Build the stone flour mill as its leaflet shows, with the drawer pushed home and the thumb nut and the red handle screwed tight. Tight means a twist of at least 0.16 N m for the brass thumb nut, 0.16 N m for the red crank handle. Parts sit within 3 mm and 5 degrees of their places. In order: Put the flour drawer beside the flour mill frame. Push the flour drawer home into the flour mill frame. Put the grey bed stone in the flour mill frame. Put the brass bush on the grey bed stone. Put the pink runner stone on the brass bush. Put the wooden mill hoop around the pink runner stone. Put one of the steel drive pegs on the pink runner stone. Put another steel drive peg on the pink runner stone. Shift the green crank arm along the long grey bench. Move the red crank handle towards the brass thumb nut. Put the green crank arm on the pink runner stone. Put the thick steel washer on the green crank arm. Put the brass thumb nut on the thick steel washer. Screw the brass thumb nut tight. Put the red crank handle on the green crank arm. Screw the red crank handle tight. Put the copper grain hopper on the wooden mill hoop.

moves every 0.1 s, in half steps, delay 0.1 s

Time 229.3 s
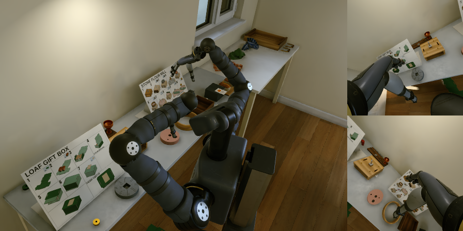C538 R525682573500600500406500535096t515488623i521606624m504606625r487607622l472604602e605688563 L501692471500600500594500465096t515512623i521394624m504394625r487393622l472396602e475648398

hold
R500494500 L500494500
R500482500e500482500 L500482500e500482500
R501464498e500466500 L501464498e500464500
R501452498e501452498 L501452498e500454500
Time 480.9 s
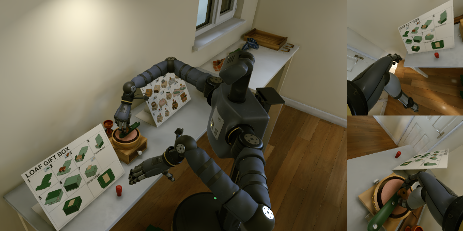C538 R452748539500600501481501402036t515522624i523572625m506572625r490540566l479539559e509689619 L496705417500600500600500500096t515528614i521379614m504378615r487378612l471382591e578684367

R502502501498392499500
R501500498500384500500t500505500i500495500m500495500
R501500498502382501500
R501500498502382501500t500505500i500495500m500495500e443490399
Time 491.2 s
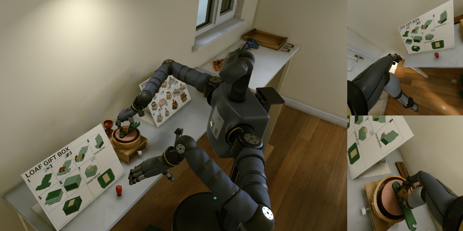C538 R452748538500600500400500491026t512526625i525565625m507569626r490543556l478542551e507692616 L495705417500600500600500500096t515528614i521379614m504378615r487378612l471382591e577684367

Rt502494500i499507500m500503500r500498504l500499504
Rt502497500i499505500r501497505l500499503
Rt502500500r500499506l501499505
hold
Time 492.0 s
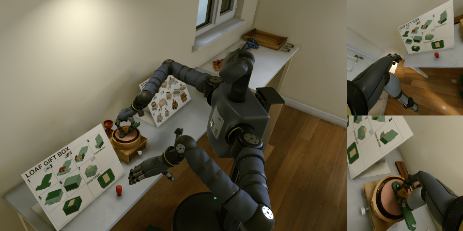C538 R452749539500600500400500491036t515521624i524572625m507573626r490540565l478540557e507692616 L495705417500600500600500500096t515528614i521379614m504378615r487378612l471382591e577684367

R500500500500454500500r500500501l501500501
R502500501501432498500
R502500501498430499500t500507500i500493500m500492500l501499501e522484523
R500498500498458501500t500512500i500488500m500488500l500499501
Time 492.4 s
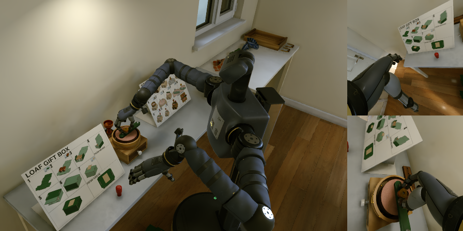C538 R452749539501600501412501453036t515521624i524572625m507573626r490540566l479540559e512690621 L496705417500600500600500500096t515528614i521379614m504378615r487378612l471382591e577684367

R500498500t500504500i500496500m500496499
Rt501512497i499496499m499496498r500500499l500500499
Rt503525491i498492497m499491495r500500497l501500497
Rt504536484i498484494m499484492
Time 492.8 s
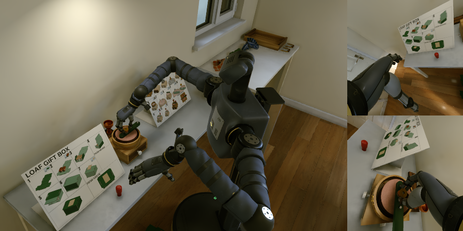C538 R452749539500600500418500443023t515527624i524565625m506566625r490540566l479539559e512690622 L496705417500600500600500500096t515528614i521379614m504378615r487378612l471382591e577684367

R498500499500504500500t504534485r500500497l501500497
R498498499500518500500t504535484i497482493m499482492r500500497l501500497
R499498498500530500500
R498498499500536500500i497483494m499482493r500500497l500500498
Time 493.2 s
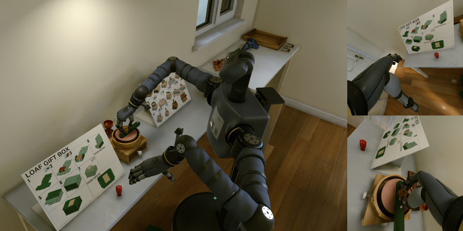C538 R452749539500600500415500447020t515529624i524564625m506565624r490540562l479539556e512690622 L496705417500600500600500500096t515528614i521379614m504378615r487378612l471382591e577684367

R496498501500538500500r500500497l500500498
R495498503500538500500
R497498503502538501500t507533485i498486495r500501498l500501498e482492484
R496498505502538501500t509532486i498487495
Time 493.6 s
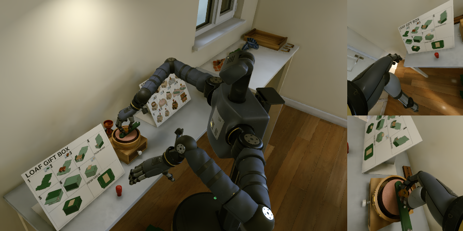C538 R452749538501600500404501473019t510530623i524562624m506566625r491540559l479539553e508690618 L496705417500600500600500500096t515528614i521379614m504378615r487378612l471382591e577684367

R496498505502532501500t510531487i498489496m499482492r499501498
R496498505500520500500t512530488i497491496r499501499l500501499
Rt512529489i497492497m499482493
Rt513528489r500501499
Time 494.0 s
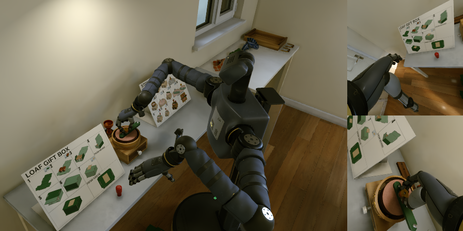C538 R452749538501600500401500490019t508530623i524561624m507567625r490541557l479540551e506690616 L496705417500600500600500500096t515528614i521379614m504378615r487378612l471382591e577684367

Rt513528489m498483493r500501499l500501500
Rt513528489
Rt513528489r500501499
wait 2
Rt508518495i499495498m500489496
Rt501503500i500499500m500498500
Rt499499500i500501500m500501500
Rt500498500i500503500m499503500
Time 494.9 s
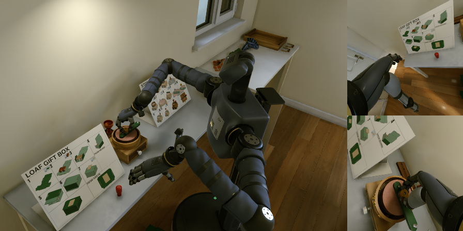C538 R452749538501600500400500490022t511528624i524562624m506567626r490543556l478542551e506690616 L496705417500600500600500500096t515528614i521379614m504378615r487378612l471382591e577684367

Rt500498499i500504500m500504500
Rt500494499i500506500m500506500r500499502l500499501
Rt502491500i499510501m500505500
Rt503493501i500509501r500498506l501498505
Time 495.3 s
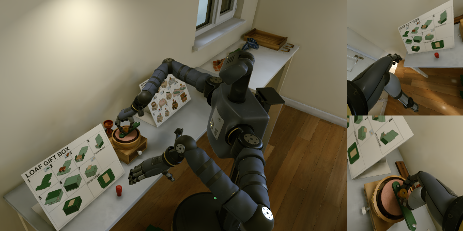C538 R452749539500600500400500491029t511525624i524567625m506571626r490542556l478542551e506690616 L495705417500600500600500500096t515528614i521379614m504378615r487378612l471382591e577684367

Rt503497501i500504501r500499504l501499503
Rl501498504
R500494500t501501500r500498503l501498503
R502480501
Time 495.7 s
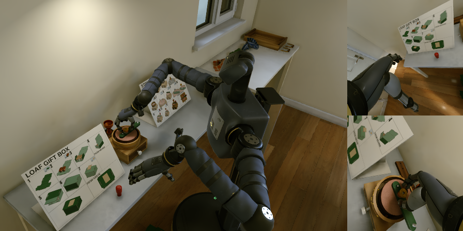C538 R452749539501600500400501492041t514518624i524574626m506575626r490541561l479539555e506690616 L495705417500600500600500500096t515528614i521379614m504378615r487378612l471382591e577684367

R502464501r500499503l500500502
R500452500
R500448500
R500454500r500501501l500501501
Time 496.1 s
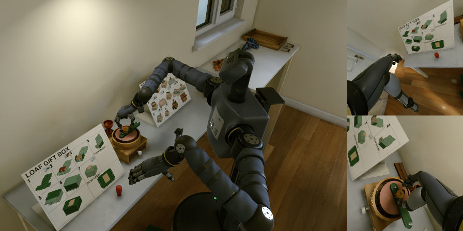C538 R452740539500600500400500491040t514519624i524574626m506575626r490539565l479538558e507687616 L496705417500600500600500500096t515528614i521379614m504378615r487378612l471382591e577684367

R500468500r500501501
R499484502r500501501
hold
hold
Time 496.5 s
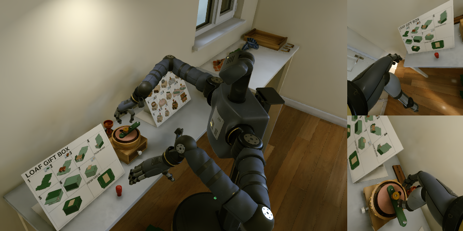C538 R452735539500600500400500491040t514519624i524574626m506575626r490540566l479539559e507685616 L496705417500600500600500500096t515528614i521379614m504378615r487378612l471382591e577684367

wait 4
R500502500
hold
hold
hold
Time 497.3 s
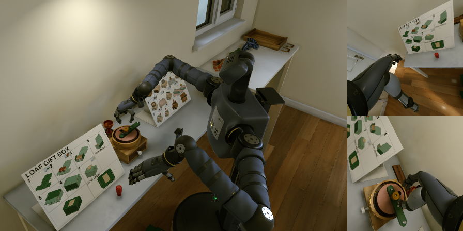C538 R452735539501600500400501491040t514519624i524574626m506575626r490540566l479539559e507685616 L495705417500600500600500500096t515528614i521379614m504378615r487378612l471382591e577684367

R501500475500490500500t501496500i500505500m501504500
R502500446500478500500
R503500415500468500500e463494455
R503500394500460500500t500499500e457490443
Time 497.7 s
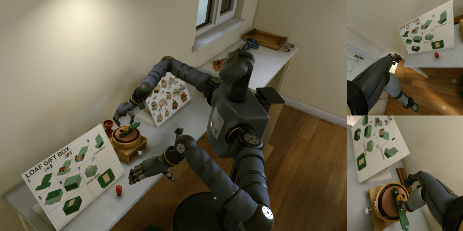C538 R452735529501600500403501478048t515516624i524578626m507578626r490540566l479539559e502685611 L496705418500600500600500500096t515528614i521379614m504378615r487378612l471382591e577684367

R503498380499452502500e453496429
R503500373499450502500e453500421
R506506372500450500500e456506418
R505516374500450500500e460510411
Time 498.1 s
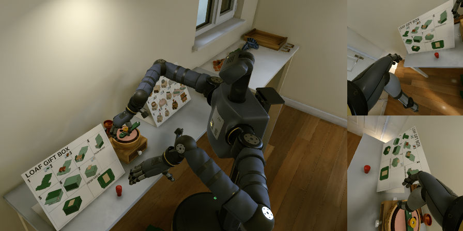C538 R452735506500600501414501449048t515515624i524579626m507579626r490540566l479539559e495684599 L496705417500600500600500500096t515528614i521379614m504378615r487378612l471382591e577684367

R504530378498450501500e467518410
R504548384498450501500
R504564392498454499500
R503578403498458499500
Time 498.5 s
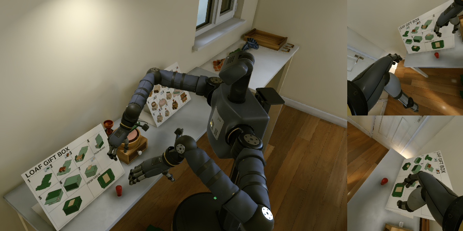C538 R453745477500600501441501419048t515515624i524579626m507579626r490540566l479539559e486690575 L496705417500600500600500500096t515528614i521379614m504378615r487378612l471382591e577684367

R502584417498464501500
R502580432498468501500
R501562450499476502500
R500542466499486502500e503522461
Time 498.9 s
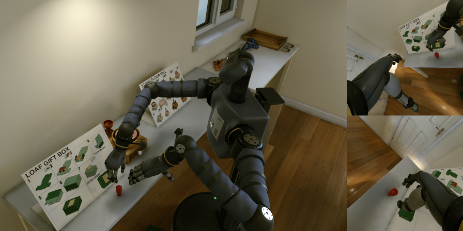C538 R454759463500600500461500408048t515515624i524579626m507579626r490540566l479539559e485699563 L495705417500600500600500500096t515528614i521379614m504378615r487378612l471382591e577684367

R500520485
R501508496498498499500
hold
R499500502
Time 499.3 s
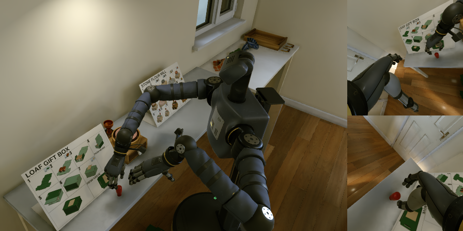C538 R454764460500600500465500406048t515515624i524579626m507579626r490540566l479539559e486703558 L496705417500600500600500500096t515528614i521379614m504378615r487378612l471382591e577684367

hold
hold
R499518502
R497538503502500501500
R498550501
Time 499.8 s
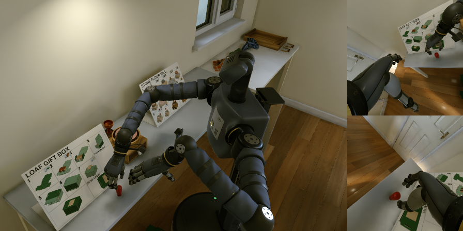C538 R453765460500600500465500406048t515515624i524579626m507579626r490540566l479539559e486703558 L496705417500600500600500500096t515528614i521379614m504378615r487378612l471382591e577684367

R498548499
R500542500
R502530501
R502516501
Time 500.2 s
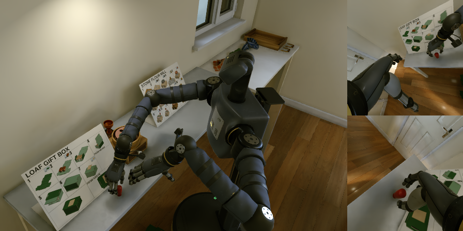C538 R453775460500600501465501406048t515515624i524579626m507579626r490540566l479539559e487709556 L495705417500600500600500500096t515528614i521379614m504378615r487378612l471382591e577684367

hold
hold
Rt500505500i500495500m500495500
Ri500494500m500494500
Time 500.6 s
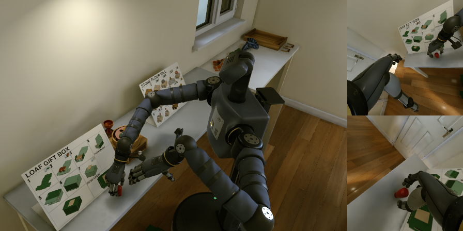C538 R453777460500600501465501406048t515515624i524579626m507578626r490540566l479539559e487710556 L495705417500600500600500500096t515528614i521379614m504378615r487378612l471382591e577684367

Rt500505500i500494500m500494500
Rt500504500i500494500m500494500
Rt500504500i500494500m500494500
Rt500504500i500494500m500494500
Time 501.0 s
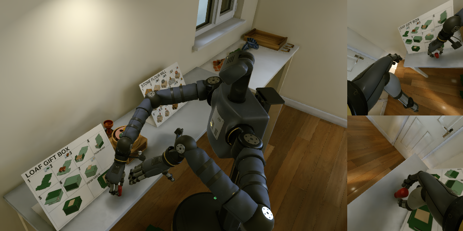C538 R453777460500600501465501406036t515521624i524572626m507572626r490540566l479539559e487710556 L496705417500600500600500500096t515528614i521379614m504378615r487378612l471382591e577684367

Rt500504500i500494500m500494500
Rt500504500i500494500m500494500
Rt500505500i500493500m500494500
Rt500503499i500497499m500498499
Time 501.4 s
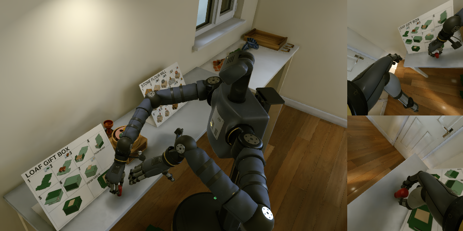C538 R453777460500600501465501406025t515524625i524565626m507564626r490540566l479539559e487710556 L496705417500600500600500500096t515528614i521379614m504378615r487378612l471382591e577684367

Rt500509498i499496498m499497498r500500499l500500499
Rt501515496i499494497m499495496r500500497l501500497
Rt501516496i499493498m499493497
Ri499492498r500500497
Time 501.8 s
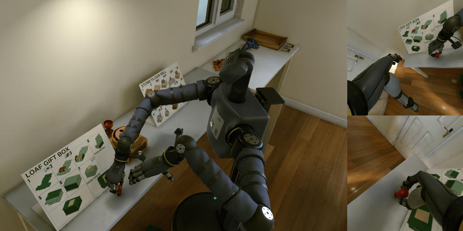C538 R453777460500600501465501406023t515526624i524563625m506563625r490540564l479539557e487710556 L495705417500600500600500500096t515528614i521379614m504378615r487378612l471382591e577684367

Rr500500497l501500498
Rl500500498
Rr500500497l500500498
R500496500r500500497l500500498
